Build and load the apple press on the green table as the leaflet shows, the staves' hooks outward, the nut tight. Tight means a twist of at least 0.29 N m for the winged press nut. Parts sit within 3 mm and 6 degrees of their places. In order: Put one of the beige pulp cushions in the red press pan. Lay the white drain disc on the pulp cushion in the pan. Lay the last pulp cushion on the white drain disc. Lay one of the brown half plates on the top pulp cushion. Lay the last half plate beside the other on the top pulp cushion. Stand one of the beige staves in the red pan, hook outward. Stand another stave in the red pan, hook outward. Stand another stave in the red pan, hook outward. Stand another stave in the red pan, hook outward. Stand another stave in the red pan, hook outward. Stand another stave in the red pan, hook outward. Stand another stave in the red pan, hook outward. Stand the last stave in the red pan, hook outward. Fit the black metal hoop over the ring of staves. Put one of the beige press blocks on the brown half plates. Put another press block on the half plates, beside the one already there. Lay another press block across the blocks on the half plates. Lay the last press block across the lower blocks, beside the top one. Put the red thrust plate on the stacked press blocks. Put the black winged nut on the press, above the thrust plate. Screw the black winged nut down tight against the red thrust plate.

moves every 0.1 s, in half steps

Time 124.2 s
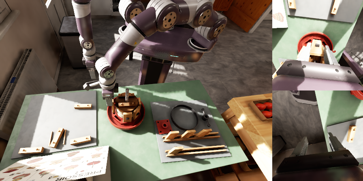C553 R445661402500600500510500401070e459535408 L478650344500600501490499600045e526549369

hold
hold
L504498499
hold
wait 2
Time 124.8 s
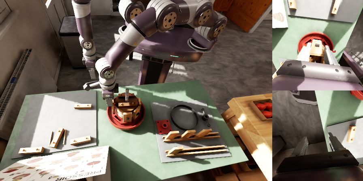C553 R445661402500600500510500401070e459535408 L478650344500600501490499600045e526549369

L505504504
L506512505
L505512504
L502508503
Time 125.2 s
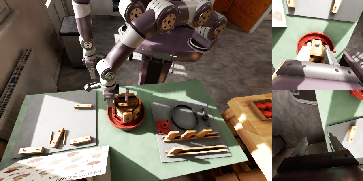C553 R445661402500600500510500401070e459535408 L478652344500600501490499600045e526550369

L502504503
hold
hold
hold
L501500504
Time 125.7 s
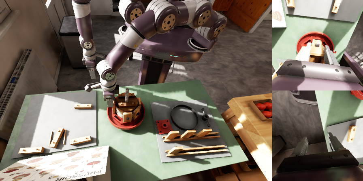C553 R445661402500600500510500401070e459535408 L478653345500600501490499600045e526551369

L499502506
L500504503
L501504502
L503506500
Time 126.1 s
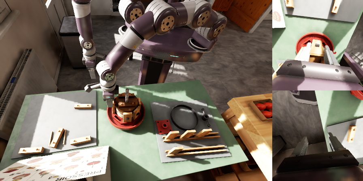C553 R445661402500600500510500401070e459535408 L478654345500600501490499600045e525552369

L502508503
hold
hold
L501498502
hold
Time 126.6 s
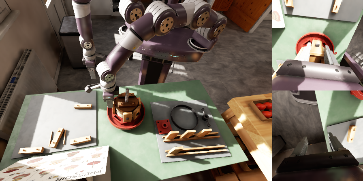C553 R445661402500600500510500401070e459535408 L478655345500600500491500600045e525553369

L502500503501498502500
L502506503
L502512503
L502514503
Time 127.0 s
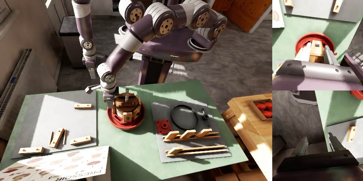C553 R445661402500600500510500401070e459535408 L478658345500600500490500599045e525554369

L502512503503500500515
L504506505503500500505
hold
L501498502
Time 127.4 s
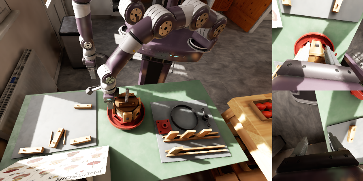C553 R445661402500600500510500401070e459535408 L478659346500600501490499599050e525556369

Le496494498
hold
hold
hold
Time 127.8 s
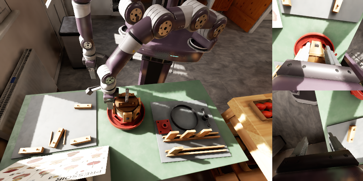C553 R445661402500600500510500401070e459535408 L478659345500600501490499599050e524555369

L504474502497500500500
L507448500
L514438492498504501500
L523440480500512500512
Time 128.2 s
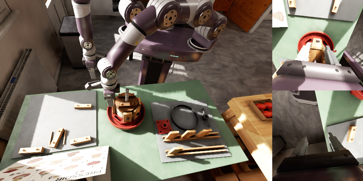C553 R445661402500600500510500401070e459535408 L480649344499600500493500600053e526547369

L541452459500524500500
L560466440500536500500
L574478432499544498500
L582490433499548498500
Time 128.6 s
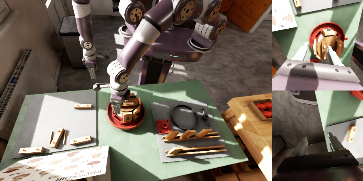C553 R445661402500600500510500401070e459535408 L491642332499600499517501599062e534539363

L590498439500548497500
L594502441502550499500
L596506445500550500500
L597510446499550498500
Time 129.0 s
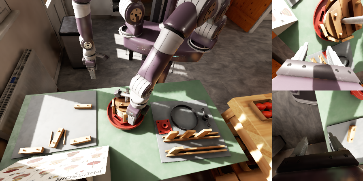C553 R445661402500600500510500401070e459535408 L513643317499600500556501583062e545536354

L597512449499550498500
L598514453499550498500
L596516457499548498500
L595520460499548498500
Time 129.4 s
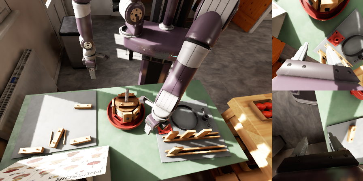C553 R445661402500600500510500401070e459535408 L534647307499600500583501556062e556536346

L596520457500548500500
L596518455500548500500
L591518458499544498500
L585518466499540498500
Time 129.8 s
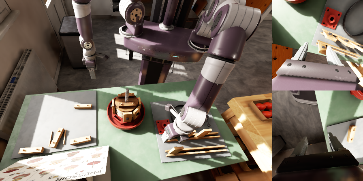C553 R445661402500600500510500401070e459535408 L554652297499600501597501523062e568539338

L567516472499532498500
L551516478499524498500
L529518488499514498500
L510518497
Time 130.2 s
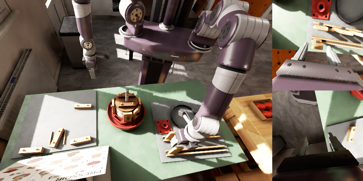C553 R446661402500600500510500401070e459535408 L563656293500600501600500508062e574543334

L503510500
hold
hold
hold
L503510500
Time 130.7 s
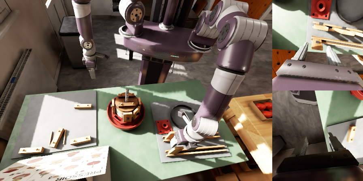C553 R445661402500600500510500401070e459535408 L563657293500600500600500508062e574544334

L502522499498498501500
L503528500
L502530503
L502524503
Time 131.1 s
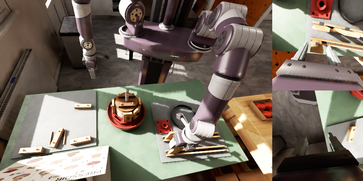C553 R445661402500600500510500401070e459535408 L563662293500600500600500509062e574549333

L501514502
hold
L502500503
L502500503500500500460
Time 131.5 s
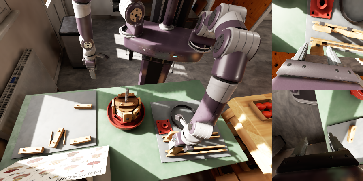C553 R445661402500600500510500401070e459535408 L563665293499600500600501509062e574551332

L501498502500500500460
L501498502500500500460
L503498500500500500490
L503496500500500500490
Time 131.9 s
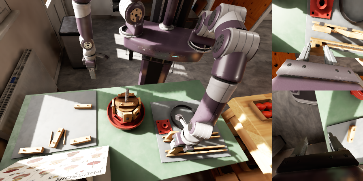C553 R445661402500600500510500401070e459535408 L563665293500600500600500509045e574551332

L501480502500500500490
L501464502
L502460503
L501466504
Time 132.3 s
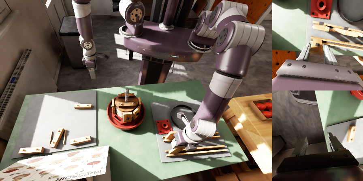C553 R445661402500600500510500401070e459535408 L563659293500600500600500509046e574546334

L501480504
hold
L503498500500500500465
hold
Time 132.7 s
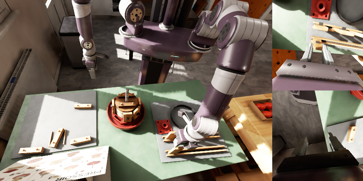C553 R445661402500600500510500401070e459535408 L563657293500600500600500509017e574544334

hold
hold
L501502502500502500540
L504504502500502500540
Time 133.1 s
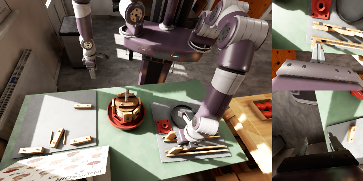C553 R445661402500600500510500401070e459535408 L563657293500600500600500508006e574544334

L504502502500502500540
L503500500500500500525
hold
hold
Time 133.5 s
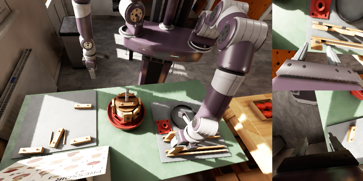C553 R445661402500600500510500401070e459535408 L564657293500600500600500508062e575545334

hold
hold
L501510502
L498524501
L497528500
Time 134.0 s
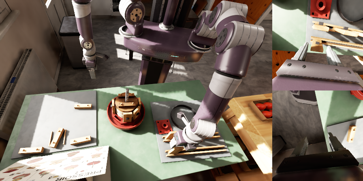C553 R445661402500600500510500401070e459535408 L563660293500600500600500508062e574547333

L500526500
L500520500
L501514502
L501506502
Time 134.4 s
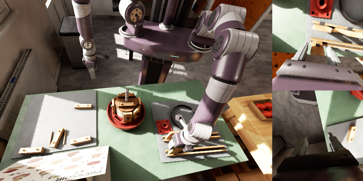C553 R445661402500600500510500401070e459535408 L563665293500600500600500508062e574551332

hold
hold
L501498502500500500460
L501498502500500500460
L501498502498500501460
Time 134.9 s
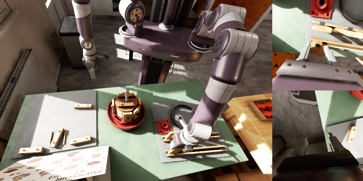C553 R445661402500600500510500401070e459535408 L563665293500600500600500508045e574552332

L501498502498500501490
L503496500500500500490
L504480502500500500490
L504464502
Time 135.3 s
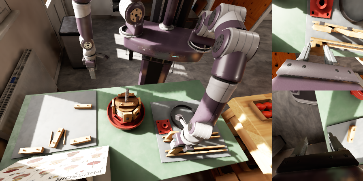C553 R445661402500600500510500401070e459535408 L563664293500600500600500508045e574550333

L502460503
L501466504
L501480504
hold
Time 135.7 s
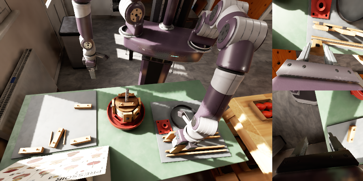C553 R445661402500600500510500401070e459535408 L563657293500600499600500508045e574544334

hold
hold
hold
L486480505
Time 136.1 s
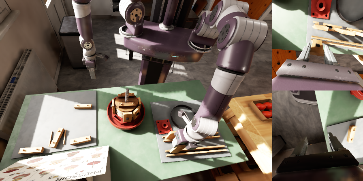C553 R445661402500600500510500401070e459535408 L563657293500600500600500508045e574544334

L466464511500496500500
L443456521500492500500
L426456528500490500500
L419456532501488502500
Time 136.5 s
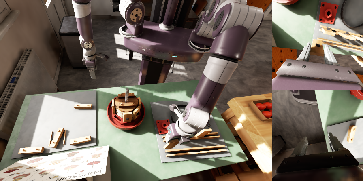C553 R446661402500600500510500401070e459535408 L551649297500600499599500513045e567538339

L415456534501488502500
L414456535501486502500
L415456540501484502500
L419456546501484502500
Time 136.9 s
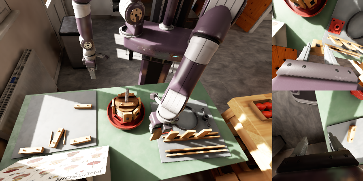C553 R445661402500600500510500401070e459535408 L532639305500600499597500524045e558532347

L426458551501484502500
L432460552500484500500
L433460554500482500500
L432460559501482502500
